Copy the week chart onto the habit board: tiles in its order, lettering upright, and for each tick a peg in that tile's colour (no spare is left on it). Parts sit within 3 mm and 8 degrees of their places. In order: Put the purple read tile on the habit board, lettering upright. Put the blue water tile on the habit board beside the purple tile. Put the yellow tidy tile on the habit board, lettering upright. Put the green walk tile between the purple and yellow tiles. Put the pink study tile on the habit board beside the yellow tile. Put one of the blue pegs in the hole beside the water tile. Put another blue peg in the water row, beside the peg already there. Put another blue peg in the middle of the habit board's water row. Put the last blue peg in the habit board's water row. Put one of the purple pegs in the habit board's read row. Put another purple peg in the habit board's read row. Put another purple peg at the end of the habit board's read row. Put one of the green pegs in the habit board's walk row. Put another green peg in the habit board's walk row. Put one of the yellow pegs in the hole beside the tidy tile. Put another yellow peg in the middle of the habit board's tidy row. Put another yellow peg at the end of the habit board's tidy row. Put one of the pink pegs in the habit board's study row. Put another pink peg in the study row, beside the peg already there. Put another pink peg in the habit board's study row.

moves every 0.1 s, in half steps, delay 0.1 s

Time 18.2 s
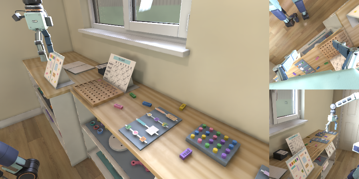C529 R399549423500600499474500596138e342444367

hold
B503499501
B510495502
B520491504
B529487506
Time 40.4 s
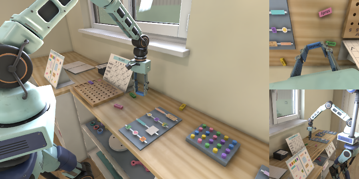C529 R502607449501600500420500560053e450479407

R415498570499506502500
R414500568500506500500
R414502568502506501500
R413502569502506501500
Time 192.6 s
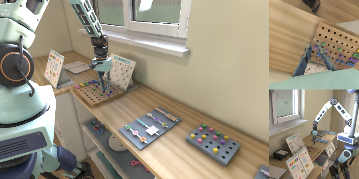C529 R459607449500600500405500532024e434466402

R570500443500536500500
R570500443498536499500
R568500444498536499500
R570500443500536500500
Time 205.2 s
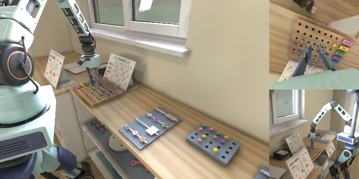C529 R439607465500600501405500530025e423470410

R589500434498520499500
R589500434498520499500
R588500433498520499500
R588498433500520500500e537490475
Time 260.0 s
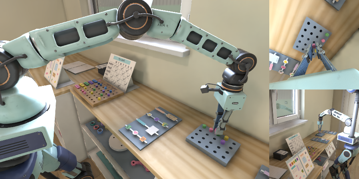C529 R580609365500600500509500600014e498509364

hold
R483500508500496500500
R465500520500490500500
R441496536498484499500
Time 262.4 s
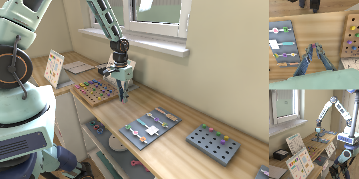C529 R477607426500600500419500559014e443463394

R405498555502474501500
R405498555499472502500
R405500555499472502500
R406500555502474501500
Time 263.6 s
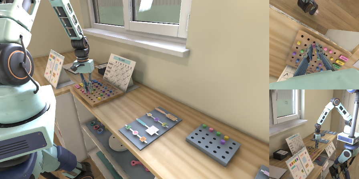C529 R427612456499600500400500510014e419468408

hold
R501500498
hold
hold
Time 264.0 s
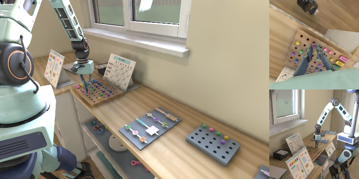C529 R427612456499600500401499510014e419468408

R501510498499500497500
R499520497
R499520497
R500514500
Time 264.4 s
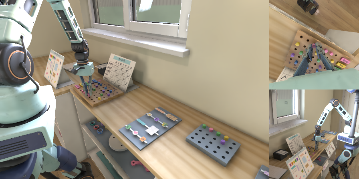C529 R427615455501600500401501510014e418470410

R500514500
R500514500
R500516500
R500514500
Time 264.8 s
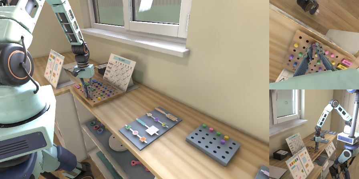C529 R427619455500600500401500510014e419472412

R500508500
hold
hold
R500504500500498500514
R500504500500498500510
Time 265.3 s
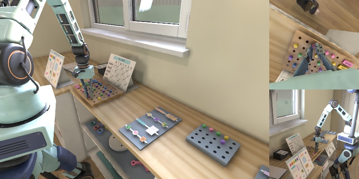C529 R427619455500600500400500510015e419473413

R500502500500500500500
hold
R500494500
R500478500
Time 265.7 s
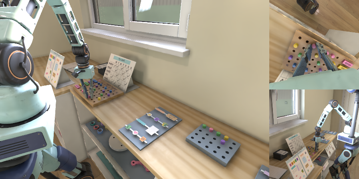C529 R427619455500600500400500509024e419472412

R505454498
R516432498
R537426496
R562436492
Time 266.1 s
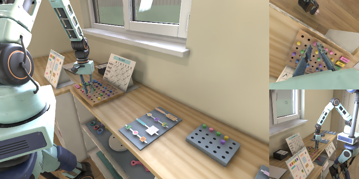C529 R430608455500600500400500509025e420464404

R578446490
R585450491
R580454491
R569462491
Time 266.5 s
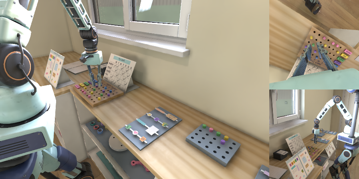C529 R447595453500600500400500510025e428459396

R553470494
R532480496
R517490496
R507496499
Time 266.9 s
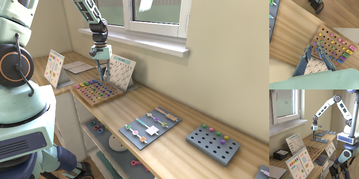C529 R456590451500600500400500509025e431458394

hold
hold
hold
hold
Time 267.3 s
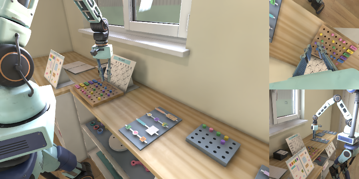C529 R457589451500600500400500510025e431458394

hold
hold
hold
hold
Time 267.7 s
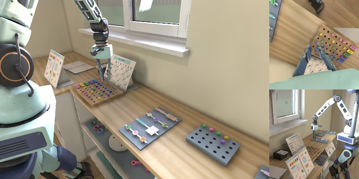C529 R457589451500600500400500510025e431458394

hold
hold
hold
hold
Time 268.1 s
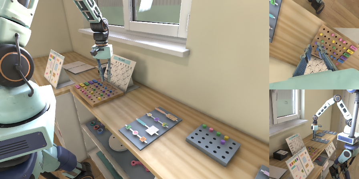C529 R457589451500600500400500510025e431458394

done
